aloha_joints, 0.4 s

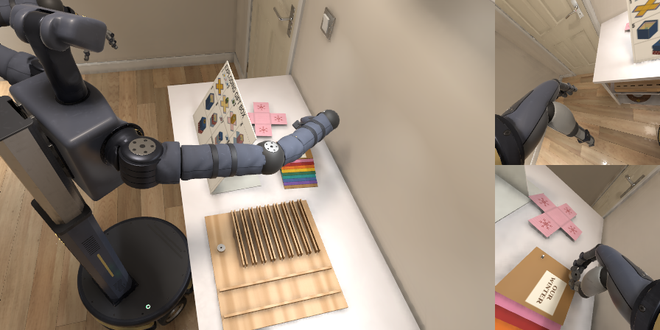R joints 79 38 -86 38 120 -61 -64, 695 -339 64, 0 0 -100, 61 79 0, 15, tips 15 30 124, 24 58 125, 6 62 124, -10 43 56, -22 42 51. L joints 61 124 -41 142 101 -58 30, 316 374 282, 0 0 -100, -100 0 0, 96, tips 15 12 123, 21 -106 124, 4 -106 125, -13 -107 122, -28 -104 102. Torso joints 660. Base. Camera -168 -729 1002, 50 38 -78, 66 -75 6
[1.057, 2.171, -0.709, 2.479, 1.770, -1.019, 0.522, 1.00, 0.015, 0.012, 0.123, 0.021, -0.106, 0.124, 0.004, -0.106, 0.125, -0.013, -0.107, 0.122, -0.028, -0.104, 0.102, 1.371, 0.661, -1.498, 0.662, 2.092, -1.066, -1.111, 0.15, 0.015, 0.030, 0.124, 0.024, 0.058, 0.125, 0.006, 0.062, 0.124, -0.010, 0.043, 0.056, -0.022, 0.042, 0.051, 0.660, 0.000, 0.000, 0.000]

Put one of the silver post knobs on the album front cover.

[1.052, 2.166, -0.704, 2.478, 1.768, -1.021, 0.527, 1.00, 0.015, 0.012, 0.123, 0.021, -0.106, 0.124, 0.004, -0.106, 0.125, -0.013, -0.107, 0.122, -0.028, -0.104, 0.102, 1.361, 0.652, -1.494, 0.645, 2.094, -1.065, -1.123, 0.00, 0.016, 0.042, 0.121, 0.023, 0.052, 0.123, 0.006, 0.056, 0.122, -0.011, 0.042, 0.056, -0.021, 0.041, 0.051, 0.660, 0.000, 0.000, 0.000]
